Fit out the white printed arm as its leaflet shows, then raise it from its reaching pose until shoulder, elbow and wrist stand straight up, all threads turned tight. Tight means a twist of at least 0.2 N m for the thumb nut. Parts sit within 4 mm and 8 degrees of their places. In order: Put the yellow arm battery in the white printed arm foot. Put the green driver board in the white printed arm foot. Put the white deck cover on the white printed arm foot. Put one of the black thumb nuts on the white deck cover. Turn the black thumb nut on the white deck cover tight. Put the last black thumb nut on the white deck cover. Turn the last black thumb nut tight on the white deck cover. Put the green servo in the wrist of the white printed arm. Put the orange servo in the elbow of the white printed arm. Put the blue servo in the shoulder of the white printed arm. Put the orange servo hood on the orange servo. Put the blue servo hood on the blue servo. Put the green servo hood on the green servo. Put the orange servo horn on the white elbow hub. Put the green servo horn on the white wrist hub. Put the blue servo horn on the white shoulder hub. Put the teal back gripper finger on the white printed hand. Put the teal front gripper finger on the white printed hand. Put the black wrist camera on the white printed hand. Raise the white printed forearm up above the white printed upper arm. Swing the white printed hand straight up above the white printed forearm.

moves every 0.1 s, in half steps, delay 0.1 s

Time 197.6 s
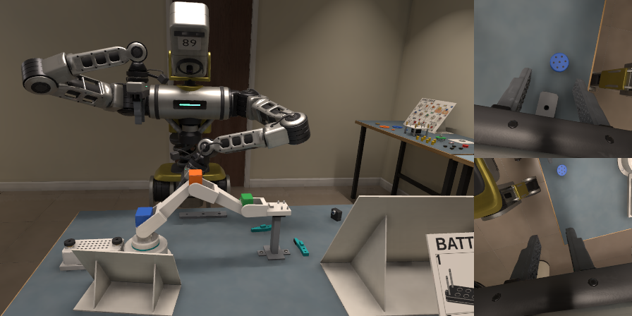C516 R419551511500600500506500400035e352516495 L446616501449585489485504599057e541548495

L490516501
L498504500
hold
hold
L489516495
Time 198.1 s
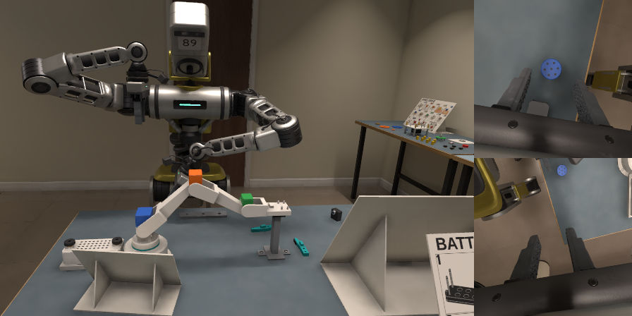C516 R419551511500600500506500400035e352516495 L442620502451587492484500599057e537550494

L479530491500500502500
L477534491
L483530496
L492518499
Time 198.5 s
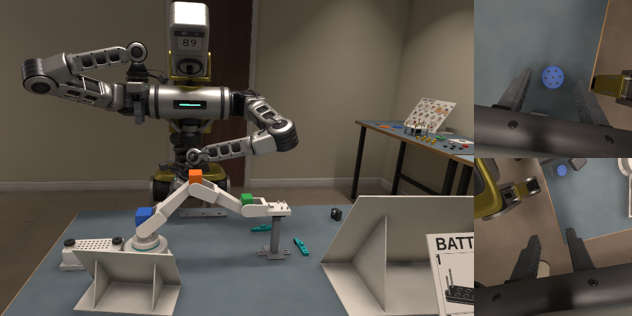C516 R419551511500600500506500400035e352516495 L439625501450586492484500599057e534554493

L496506500
hold
hold
L500500498500500500460
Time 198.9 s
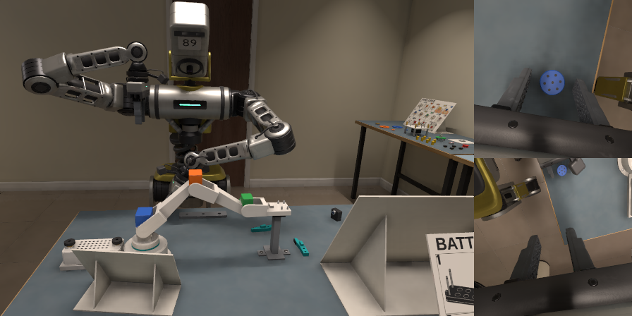C516 R419551511500600500506500400035e352516495 L438627501450586492484500599057e532556493

L500500498500500500460
L500500500500500500460
L500500502500500500469
hold
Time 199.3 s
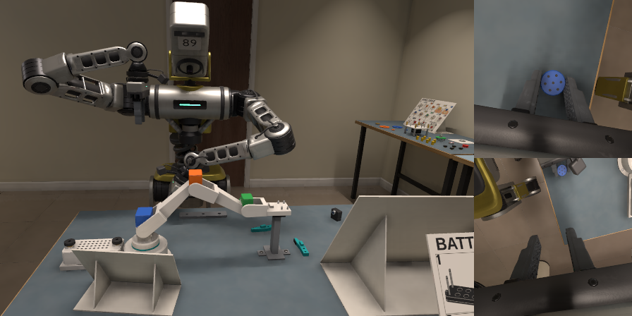C516 R419551511500600500506500400035e352516495 L438627500450586492484500599031e532556493

hold
hold
L514476498496500500500
L526452497488500500500
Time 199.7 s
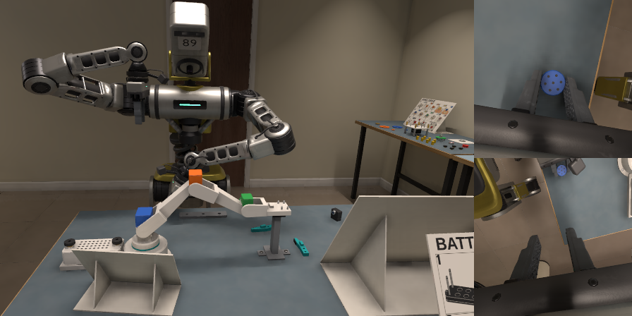C516 R419551511500600500506500400035e352516495 L438627501450586492484500599031e532556493

L524454481466498500500e523494509
L511466462444496501500e509522509
L506470449429498499500e495530505
L501470441425502495500e484526500
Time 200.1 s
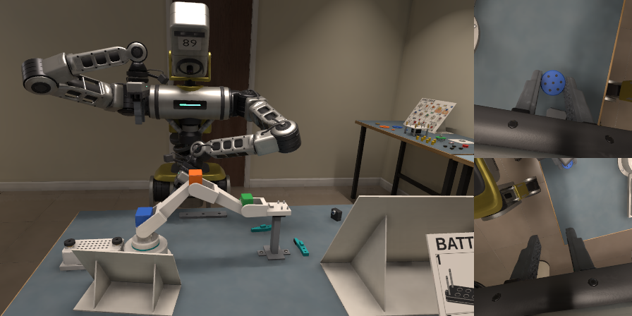C516 R419551511500600500506500400035e352516495 L442618495450579465483530594031e537555495

L498470436425504493500
L497472430425506493500
L492474422424504491500
L488474421426500491500
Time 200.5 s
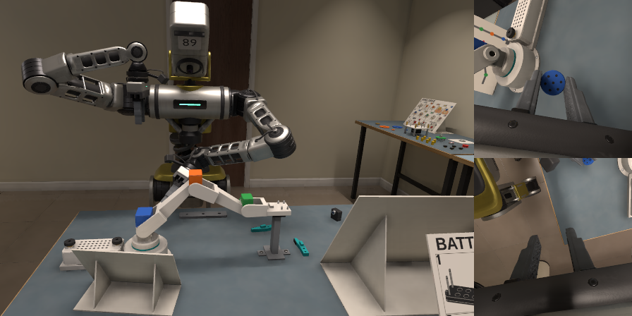C516 R419551511500600500506500400035e352516495 L442612480451551430488576564031e533559494

L484474421426494491500
L484476423431490493500
L484480434441490495500
L487484443453490498500
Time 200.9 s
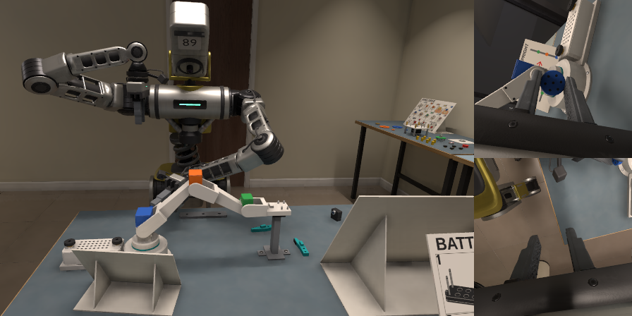C516 R419551511500600500506500400035e352516495 L438607463457510411491598516031e523564493

L496490452474492499500
L503498461492496499500
L503500475
hold
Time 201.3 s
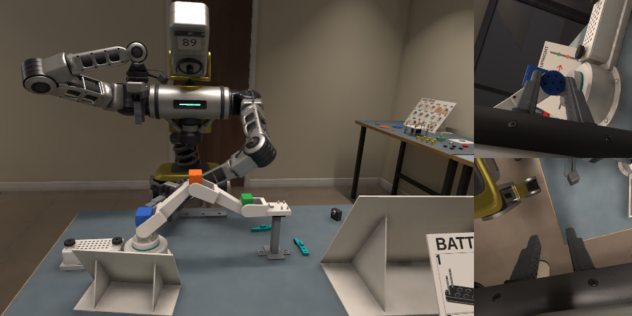C516 R419551511500600500506500400035e352516495 L437605454461495408491600499031e517567494

L500500500500500500500
hold
L500500500
L501500496
L501502490
L502500488
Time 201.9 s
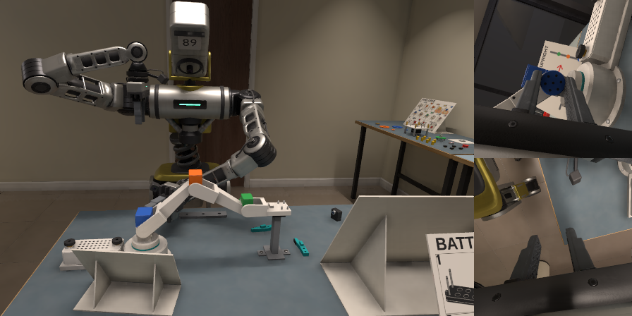C516 R419551511500600500506500400035e352516495 L437605453461495408491600499031e517566493

L501500490
L502500488
L502500488
L502500488
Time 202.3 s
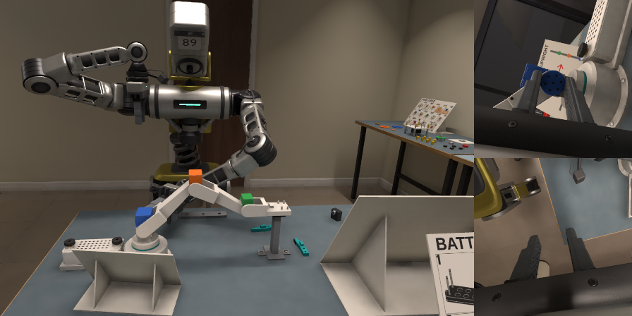C516 R419551511500600500506500400035e352516495 L437605451460495408491600499031e517566493

L503500490
L502500488
L502500484
L503500477
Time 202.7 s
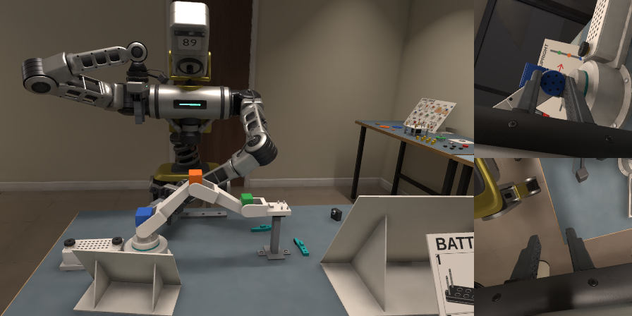C516 R419551511500600500506500400035e352516495 L438605450460496408491600499031e518565493

L505500473
L500502498500500500500
L500500498
hold
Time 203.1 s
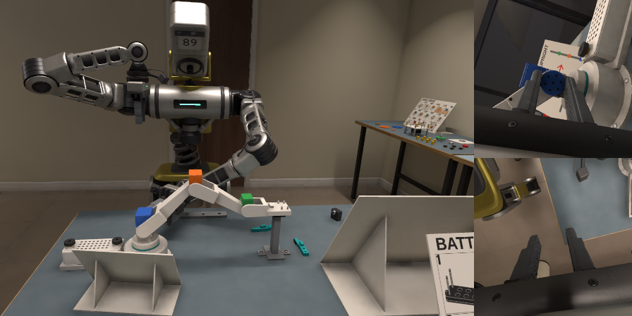C516 R419551511500600499506499400035e352516495 L438605449459495409491600499031e518565493

hold
hold
hold
L500500500498498498500
L500500502
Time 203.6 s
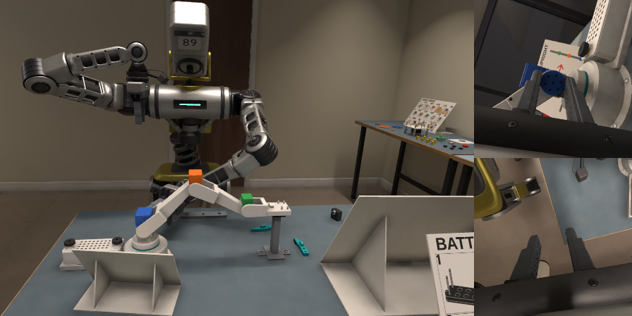C516 R419551511500600500506500400035e352516495 L438605449460496409491600499031e518565493

hold
hold
L500500502500500500517
hold
hold
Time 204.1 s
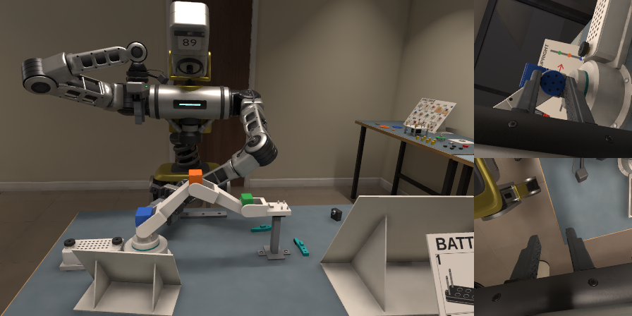C516 R419551511500600500506500400035e352516495 L438605450460496408491600499045e518566493

hold
L500500504
L512498529498504502500
L526496549500512504493
